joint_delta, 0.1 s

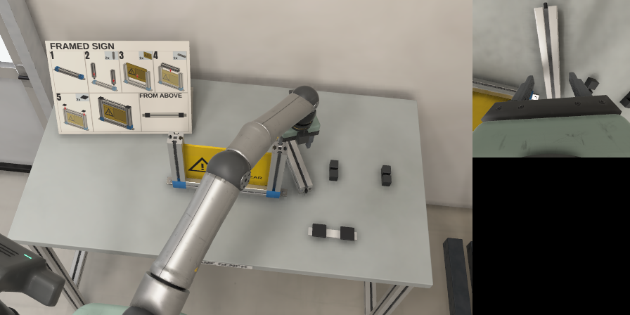R joints 21 66 -12 46 12 69 -52, 679 -310 79, 0 0 -100, 37 -93 0, 72. Torso joints 476. Camera -268 -197 1475, 54 4 -84, 10 -99 2

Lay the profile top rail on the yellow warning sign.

R500504501503500492499500
